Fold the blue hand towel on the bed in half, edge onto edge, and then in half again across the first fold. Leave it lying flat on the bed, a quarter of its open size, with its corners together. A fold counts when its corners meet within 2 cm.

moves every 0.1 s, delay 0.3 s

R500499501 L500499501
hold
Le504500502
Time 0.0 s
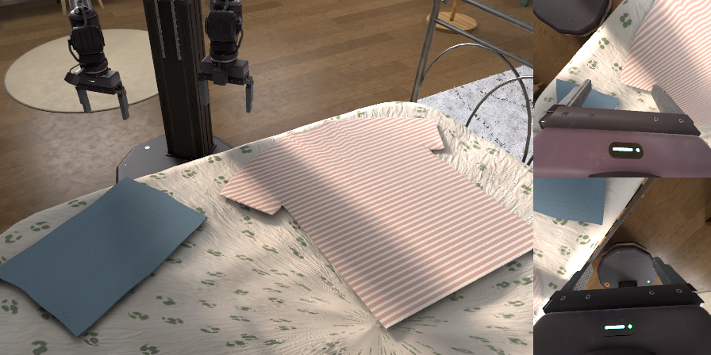C540 R391676531500600500404500528110e359608614 L477662518500600500596500472110e457606605

R499500501
Le506500503
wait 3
Re496500497
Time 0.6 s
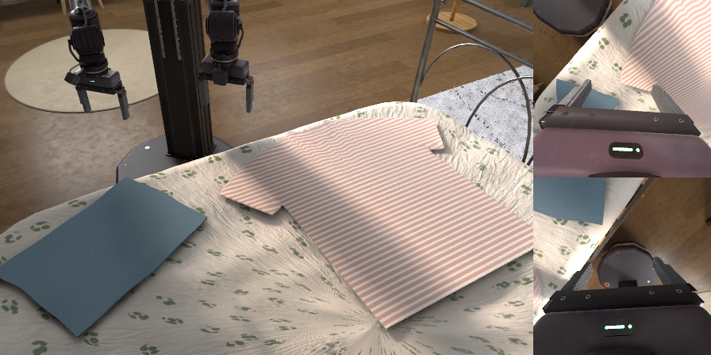C540 R391676531500600500404500528110e359608614 L477662518500600500596500472110e459606606

hold
R498495495498497499500 L495496494500505499500
R498488485495492498500 L489491482501512497500
R498481477493488497500e498499490 L484487471502518495500e526505473
R498478472492485497500e499498488 L480484464502522494500e529504464
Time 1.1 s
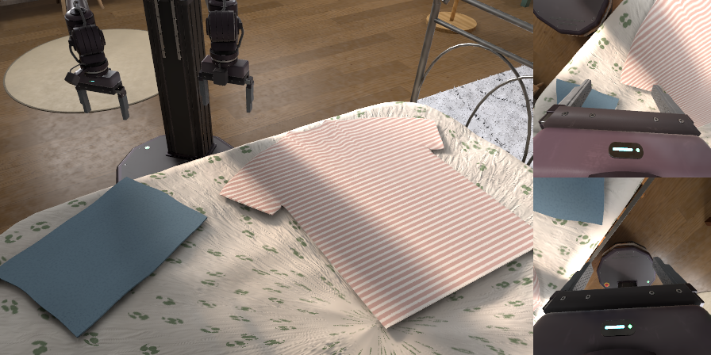C540 R391675530500600499403501526110e358608613 L476661517500600500595500469110e460606606

R496475468490484496500 L477482460502525494500e522502456
R496473465489482496500 L476481457502527493500e512499449
R495471463489480496500 L474479453502529492500e505495444
R496469461488480495500 L472477450503531492500e499491441
R495469460488479495500e508494474 L472477449503532492500
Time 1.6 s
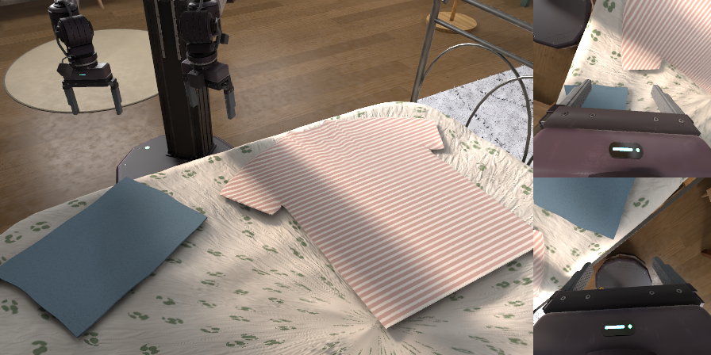C540 R390665515508599485400508501110e358607608 L467654499511599502577493436110e471608585

R495469459488478496500e502490466 L471476448503532492500
R496468459487479495500e494486460 L470476448503532492500
R496468460487479495500e489483457 L471476449502532492500
R495469462488479495500e490480458 L472477451502531493500
R496469463489480495500 L473478453502530493500
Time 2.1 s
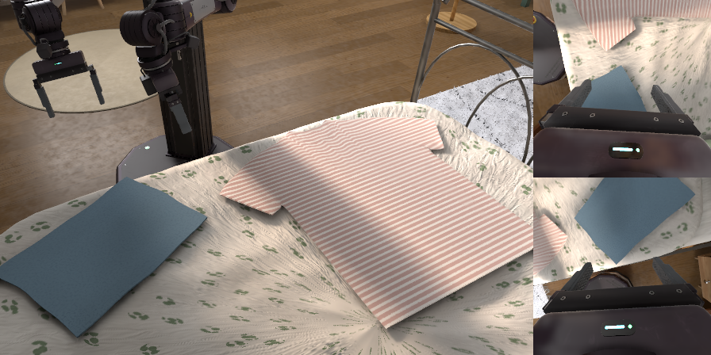C540 R388648492525592470410511459110e360603592 L451642470527596497525490404110e468599552

R497471466489482496500 L475480457502528494500
R496474469490483497500 L477481460502526495500
R496478473491485497500 L479483465501522495500
R497480477492488497500 L482485471501519496500
R498486486495492498500 L488490482501513497500
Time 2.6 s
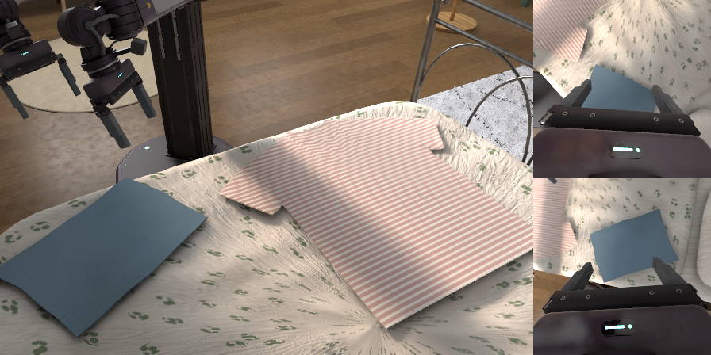C540 R386632471545582464433505426110e354590571 L437631443535592484467496406110e459579529

R499493495 L495494494
L499498502499501500500
hold
hold
R499499502 L500499502
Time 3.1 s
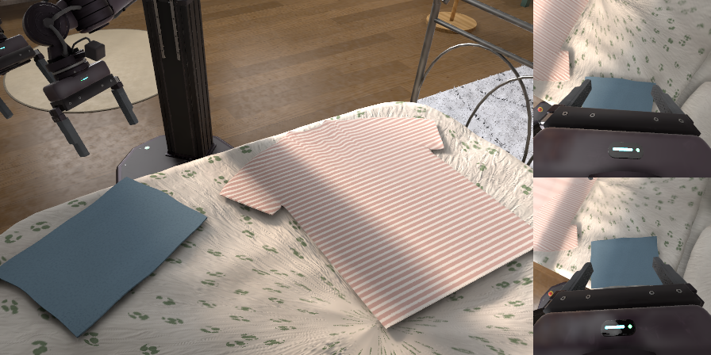C540 R384625462554577465446500416110e350582563 L430626431536590477446501416110e453568523

hold
R499501502 L500501503
R500505502e499502497 L500504503e497502499
R500509502e499507497 L500508503e496507498
R500512502e499511497 L500512503e496510498
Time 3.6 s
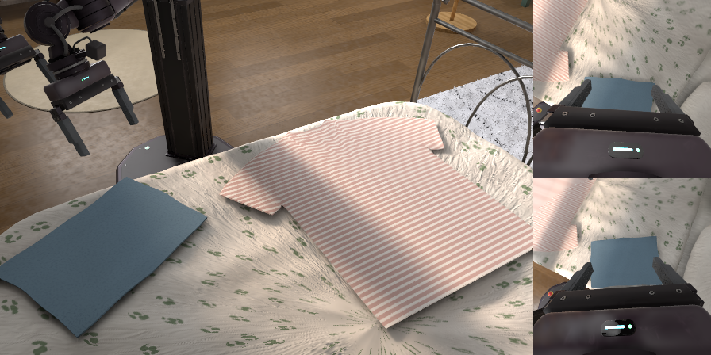C540 R384625462554577465445500416110e350582563 L430626432536590477445500416110e453568523

R500515501e499513497 L500515502e496512498
R500519501e499516497 L500519502e496514498
R500522502e499517497 L500522502e496515498
R500523502e498517498 L500523503e496515498
R500522502e498517498 L500521503e496515498
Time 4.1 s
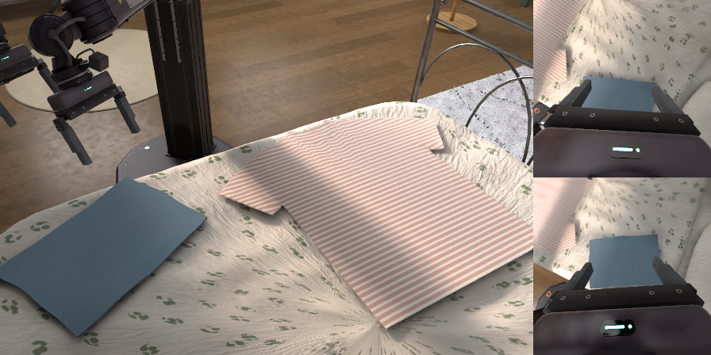C540 R384633462554577465445500416110e350590563 L430633432536590477445500416110e453576523

R500519502e499517497 L500518502e496516498
R500520502e499517497 L500519502e496516498
R500520502e499517497 L500520503e496516498
R499518502e499517497 L500518503e497516498
R499518502e499517497 L500518503e497516498
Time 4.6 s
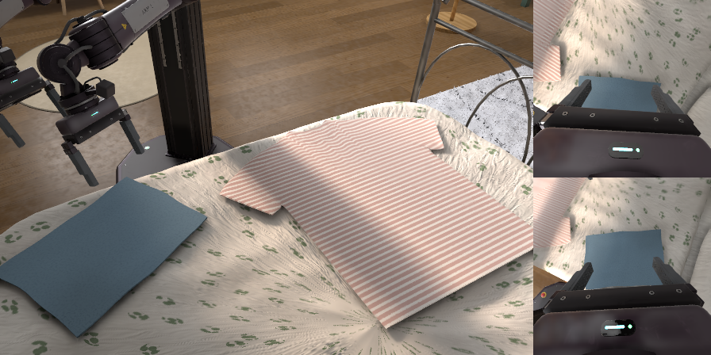C540 R384646462554577465445500416110e350602563 L430646431536590477445500416110e453587523

R500519502e499517497 L500519502e496516498
R500519502e499517497 L500519502e496516499
R500518501e499516497 L500517503e497516499
R500519501e499516497 L500519503e497516498
R500519502e499517497 L501519502e497516498
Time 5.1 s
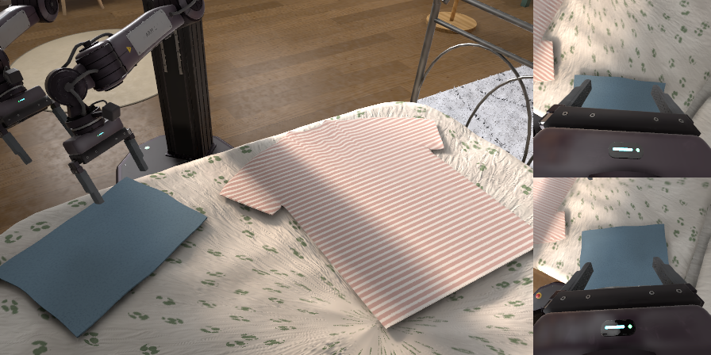C540 R384657462554577465445500416110e350613564 L430658432536590477445500416110e453599523

R500520502e499518498 L500520502e496516498
R500519502e499518498 L500518502e497516498
R500520502e499518498 L500519503e497517499
R500519501e499517497 L500518503e497516499
R500518501e499517497 L500518502e497516498
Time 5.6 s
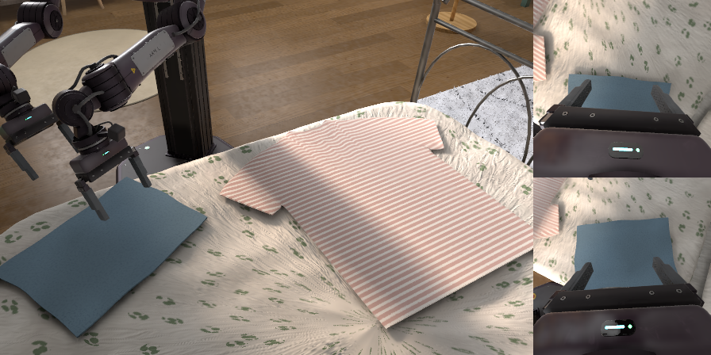C540 R384668462554577465445500416110e350625563 L430669432536590477445500416110e453610523

R500518502e499518497 L500518502e497517498
R500520502e499518498 L500520502e497518499
R500520502e499518498 L500520502e497517499
R500519502e500518498 L500519503e497516498
R499520501e499518498 L500520502e497516498
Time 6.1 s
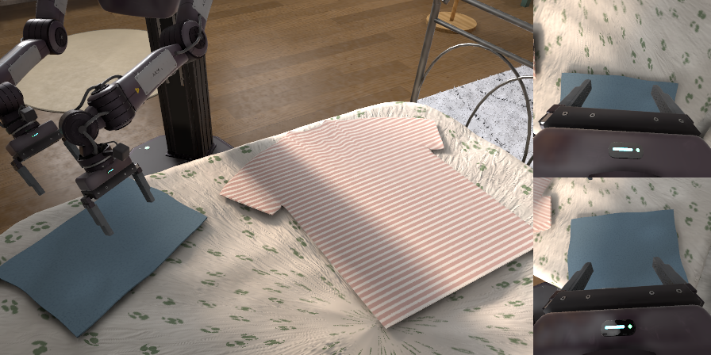C540 R384680462554577465445500416110e350636563 L430680432536590477445500416110e453622523

R500521501e499518497 L501520502e497517499
R500520501e499518498 L500520502e497518499
R500519502e499518498 L500519502e497518499
R500518502e499518498 L500518502e497517499
R500519501e499517498 L500518502e497516499
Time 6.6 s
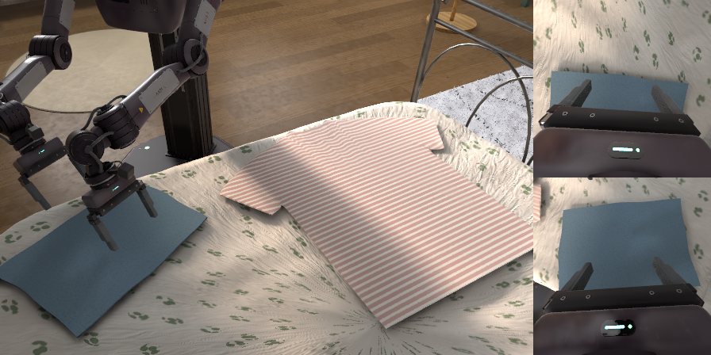C540 R384692462554577465445500416110e350648563 L430692432536590477445500416110e453633523

R500519501e499517498 L500518502e497516499
R500516501e500517497 L500517503e498516499
R499513502e500517497 L500513503e498517498
R500509502e499512497 L501509502e498512498
R500506501e499505498 L500505502e497505499
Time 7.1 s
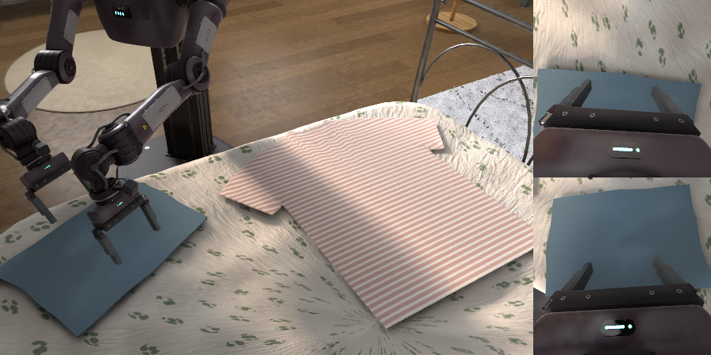C540 R384703462554577465445500416110e350659563 L430703432536590477445500416110e453644523

Re499500498 L500501502e497499499
R500500502
hold
hold
R500510502 L500510501500501501500
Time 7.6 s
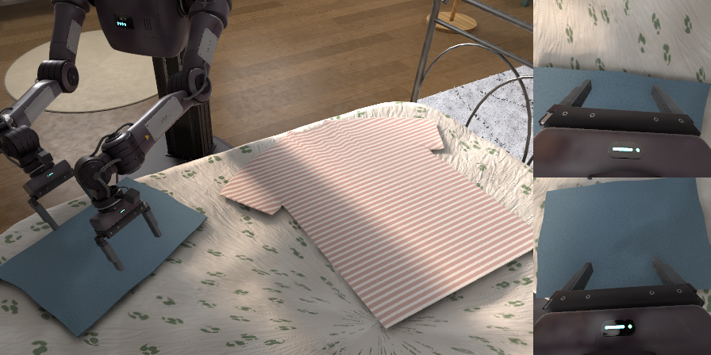C540 R384706462554577465445500416110e350663563 L430707432536590477445500416110e453649523

R500520503500501499500 L499520501500502501500
R500520503 L499520502
R500514502499501500500 L499514502500501500500
R500510502 L500509502
R500507502 L501506502
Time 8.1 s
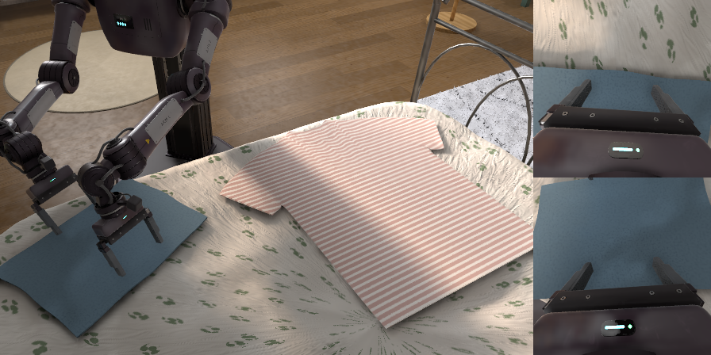C540 R384713462554576465445501417110e350665564 L430714432535591476444500417110e452649523

L501503502
hold
hold
hold
hold
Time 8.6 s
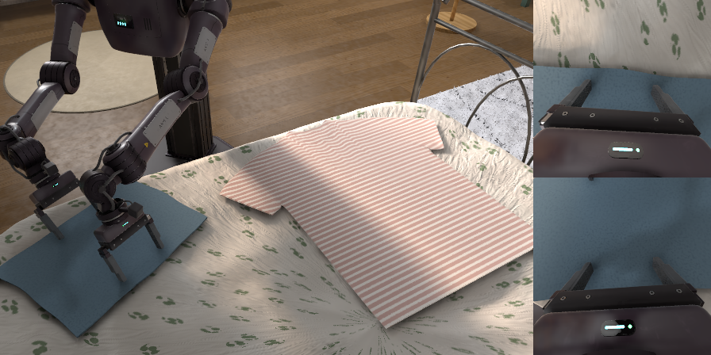C540 R384716463554576464444500417110e350666565 L430716431534591476443500418110e451648523

R500501501500500500490 L501501502500500500490
R500501501500500500490 L501501502500500500490
R500501501500500500490 L501501502500500500490
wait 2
R500501501501500501490 L501501503500500500490
R500501501501500501490 L501501503500499500490
R500501502500500500490 L501501503501499500490
R500501502500500500490 L501501502501500500490
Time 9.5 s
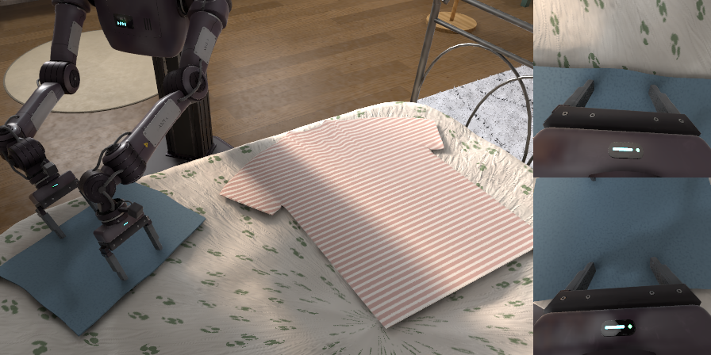C540 R384716462554576464444500417092e350665565 L430716431534591476443499418093e451648523

R500501501500500500490 L501501503500500500490
R500501501500500500490 L502501503500500500490
R500501502500500500490 L502501503500500500490
R500501502500500501490 L502501503500500499490
R499501502501500501490 L502502503501500499490
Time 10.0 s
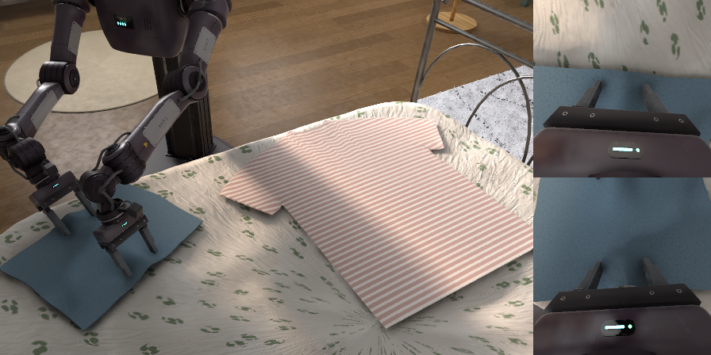C540 R384716462554576463444500417072e350665565 L430716431534591476444499417072e451648523

R499501502501500500490 L502502503501500500490
R499502502500500500490 L502502503500500500490
R499502502500500501490 L502502503500500499490
R499502502501500501490 L503502504501500499490
R499502502501500500490 L503502503501499500490
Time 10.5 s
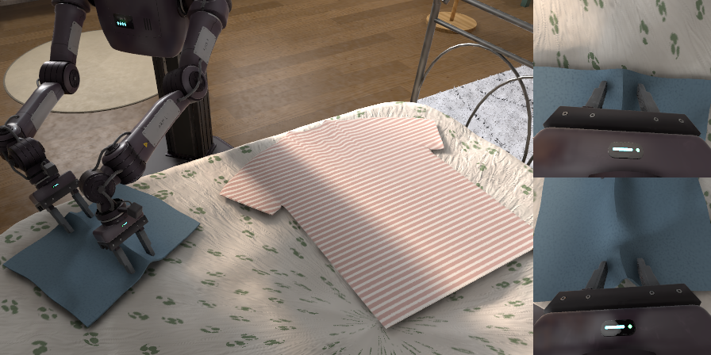C540 R385716462554576463444500417045e350665565 L429716431534591475443499418046e451648523

R499502502501500500490 L503502503501499500490
R499502502501500500490 L503502503501500499490
R499502503501500501490 L503502503500500499490
R499502503501500501490 L503502503500500500490
R500502503501500500492 L503502503501500500491
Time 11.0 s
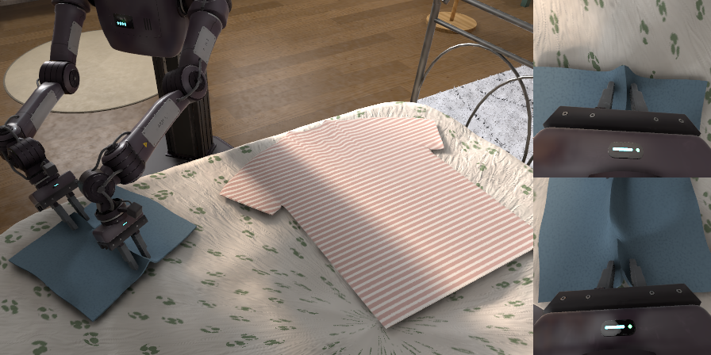C540 R385716462554576463444500417026e350665565 L429716431534591476444500417026e450647523

R500502503501500500492 L502502503501500500492
R499502502501500501497 L502502502500500500497
hold
hold
hold
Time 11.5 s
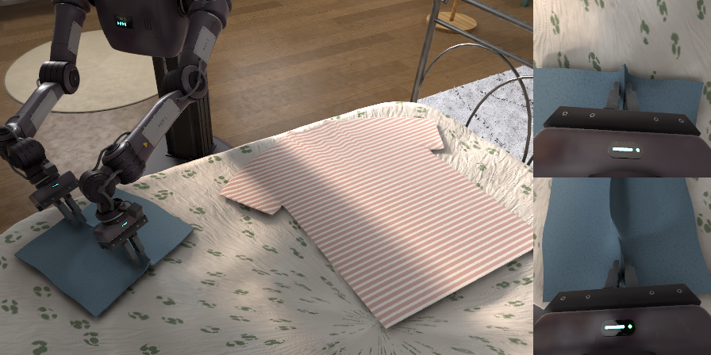C540 R385716462554576463444500417007e350665565 L430716431534591476443500418007e450648523

L502502503500500500497
hold
hold
hold
hold
R499498502e500495499 L502498502e496493499
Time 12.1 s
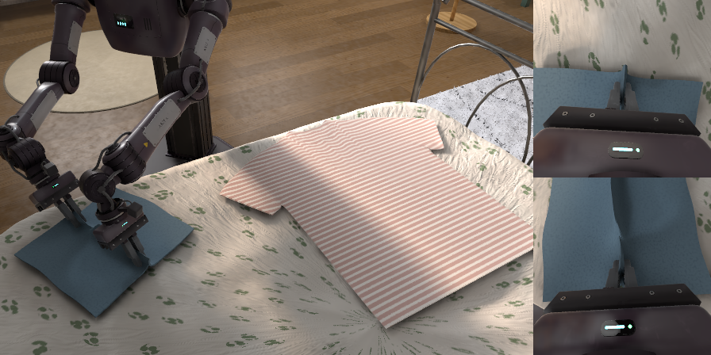C540 R385716462554576464444500417007e350665565 L430716431534591476443499418006e451648523

R499490502e500488499 L502490502e496486499
R499481502500500500500e500481499 L502481502e498480500
R500475502e500477499 L502474503e499477500
R500474503e499476498 L501473503e498476499
R500477502e499477498 L501477503e496476499
R499484501e499477498 L501484502e494476499
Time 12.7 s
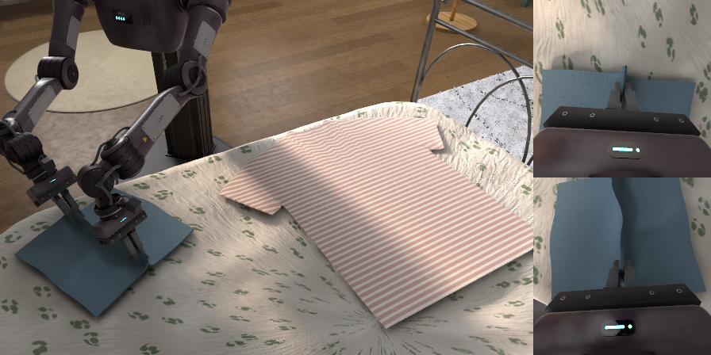C540 R384709462554576464444500417007e350659565 L430709431534591476443500418006e451642523

Re499485498 Le494484499
hold
hold
hold
L501497503
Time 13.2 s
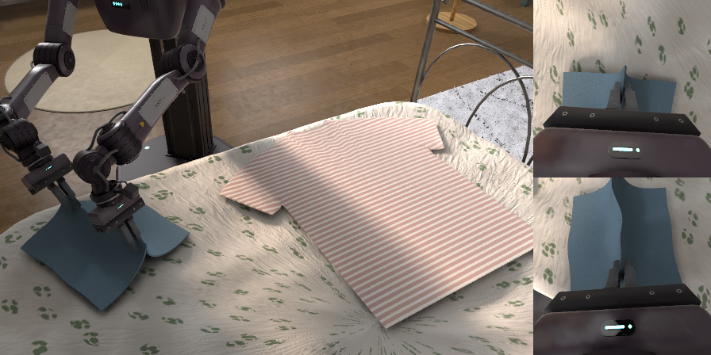C540 R385702463554576464444500417007e350651565 L430703432534591476443500418006e451634523

R500498502
hold
hold
hold
R499488502 L501486502
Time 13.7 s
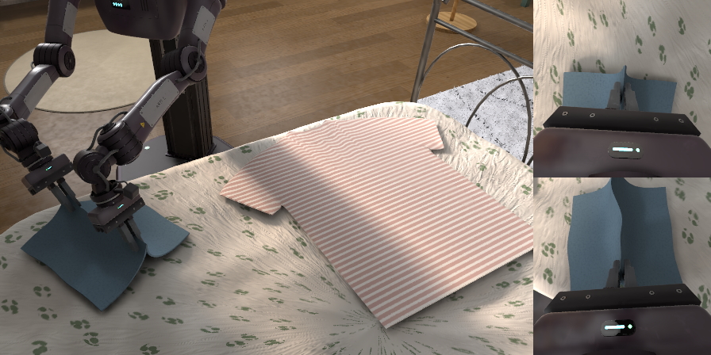C540 R385702462554576464444500417007e350651565 L430703432534591476444500417006e451634523

R499476502 L501474502500499499500
R499471502500500501500 L501469503
R499470504501501501500 L500468504
R499464513501504500500 L496464508500504500500
R499460523500506500500 L492459512500507500500
R498468524500507501500 L492466513500507500500
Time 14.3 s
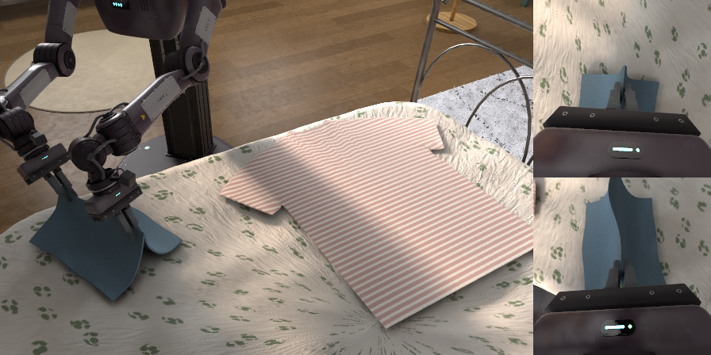C540 R384691463553577464443500417007e351650564 L430691432535591477444500417006e454635523

R497477519499507501500e483506507 L492477512500507500500
R498484518500506500500e455502507 L492484511500506499500
R498487520501505499500e452498507 L490485511500506499500
R499486525501507499500e458497510 L488484514500508500500
R500483536501510500500e458499516 L484482520500511500500
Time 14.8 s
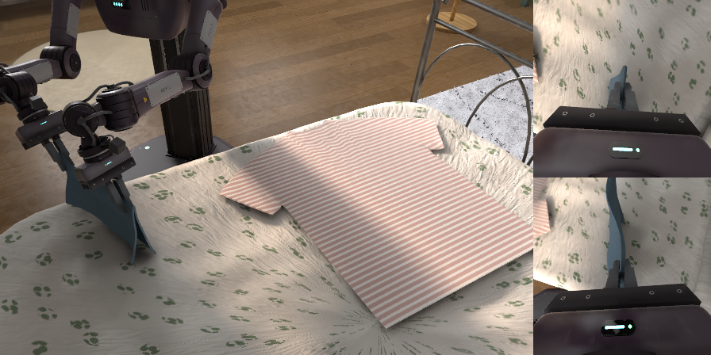C540 R384675473547577456433499425007e346655570 L426676438532591472435500424006e454640526

R501484544499513501500e457498521 L480483525499514501500
R501488545497514504500e460494520 L479487526496515504500
R502494540496512507500e467491514 L481493524495513507500
R502501532495510508500e477491508 L484500520495511508500
R502506523494508510500e484491503 L489506514494508510500
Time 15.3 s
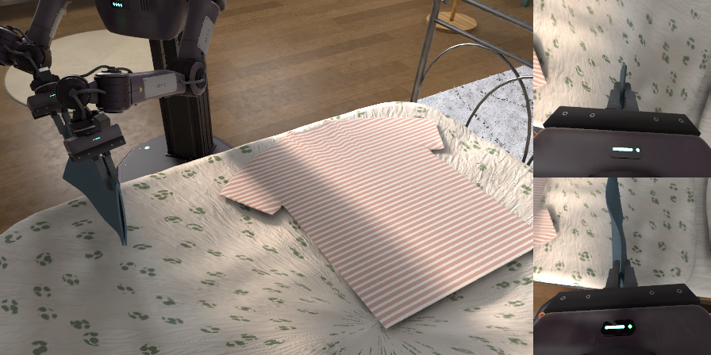C540 R384668493535576446419495441007e323654580 L417668448522591464420496440006e449649534

R503510513493504513500e488489498 L498510508492504513500
R507513507492501515500e494493497 L507514506490501515500
R514517508491500516500e499498497 L514518508490500516500
R521520512491499516500 L520521511491500517500
R525524515491499516500 L524524514491500516500e559517536
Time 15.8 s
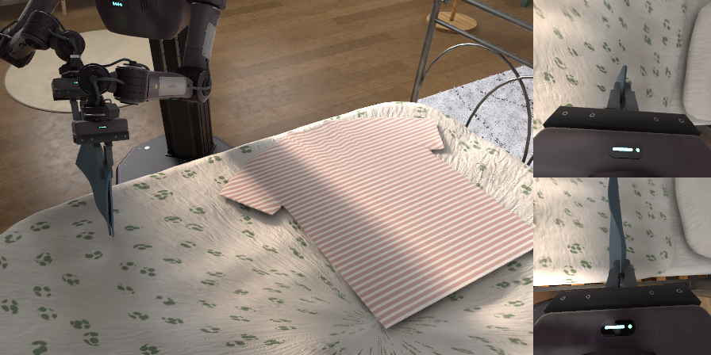C540 R385672503512573433417471453007e315650582 L413672455499587450417471452006e455661546

R526529516492500515500 L527528516491500515500e567509540
R527533517493500513500 L528532517492500514500e566500543
R529535518493500511500 L529534517493500512500e557494544
R528536518495500509500 L529535517494501509500e543492541
R528537518497500506500 L528536517496500506500
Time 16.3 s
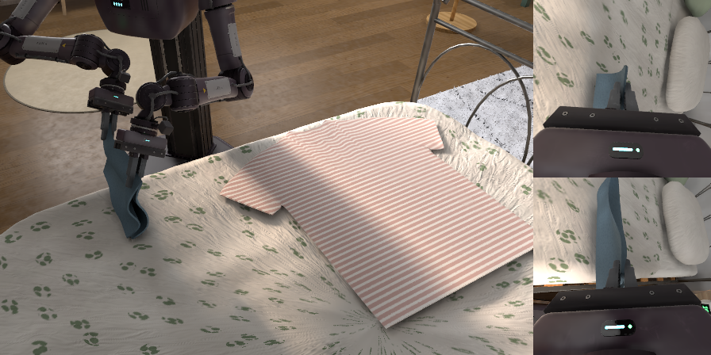C540 R399687511493562422430442460007e319641568 L426687463476574437430442459006e487668567

R527537518 L527535517
R525532517 L526531516
R522523515 L523523514
R519516513 L519515512
R512513509 L513511509
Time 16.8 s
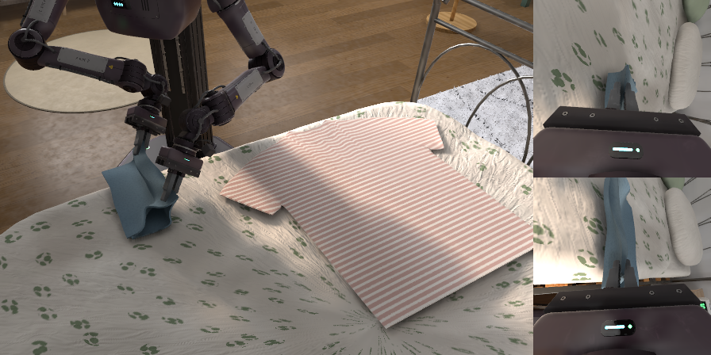C540 R416707520487556418435433464007e341642559 L443707472469567433436433463006e504664585

R506508505 L508505504
R502502503501500500500 L503500502
hold
hold
hold
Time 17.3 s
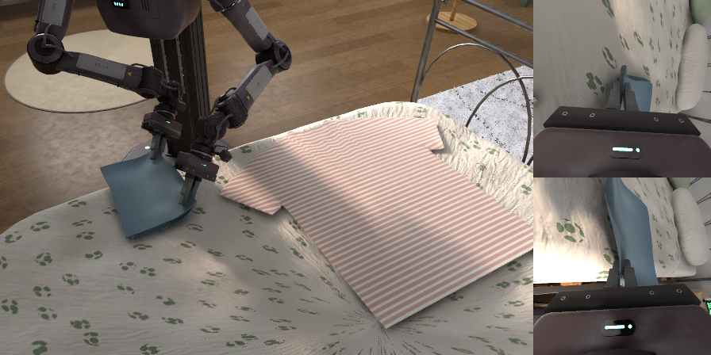C540 R421711524487556419436433464007e349645560 L449711475469567433436433463006e508661590

hold
hold
hold
L500499502
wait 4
R500500500500500500515 L500499500500500500516
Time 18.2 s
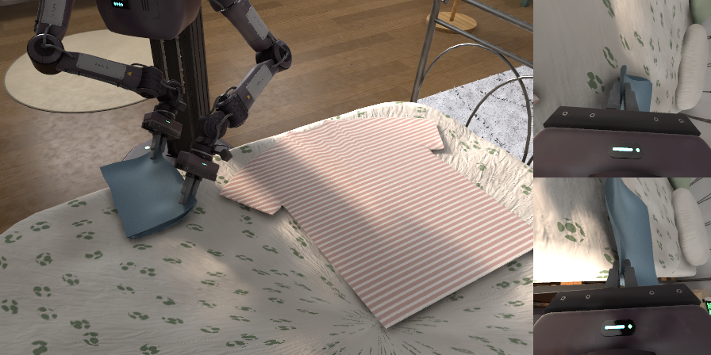C540 R421711524487557419436433463007e348645560 L449711476469567433436433463006e508661591

hold
hold
L499499501
hold
R499499501
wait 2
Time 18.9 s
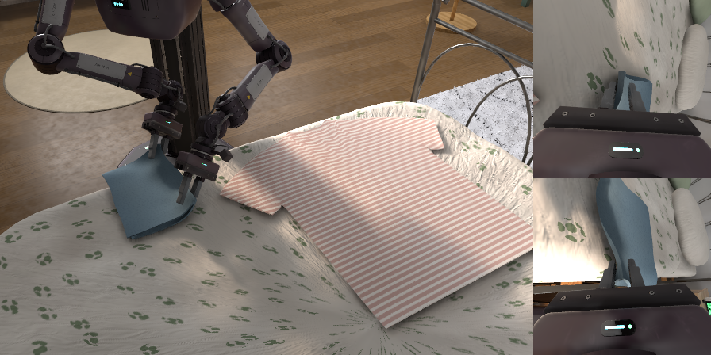C540 R421711523487557419436433463022e349645560 L449711476469567433436433462022e508661590

R500498502 L500498502
R501495506 L502494506
R500491513 L504489511e504496509
R498485523 L506483516e507493514
R491483530 L508479520e510490517
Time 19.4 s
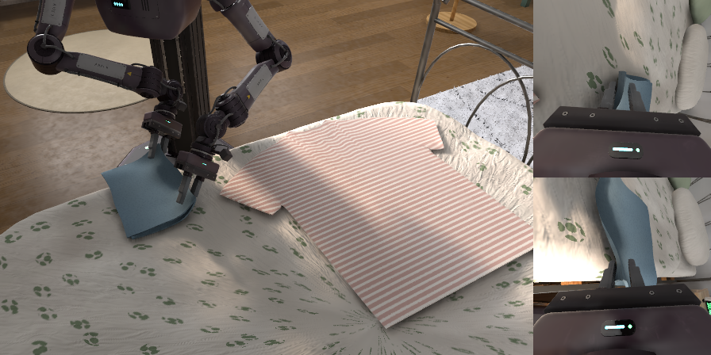C540 R421710524487557419436433463022e348645560 L449710477469568433436433462022e509661591

R476489529 L510477522e512487519
R468497522 L509480520e511488517
R479500511 L504489511
R493500503
L500500500
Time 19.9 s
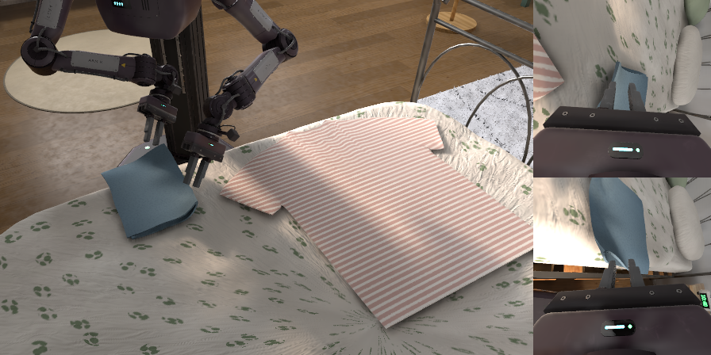C540 R413704538487557419436433463022e338648565 L454699487469567433436433463022e514655601

hold
hold
hold
hold
R476500490500504500540 L496497502498504495540
R451500480500508500540 L492494504496508490540
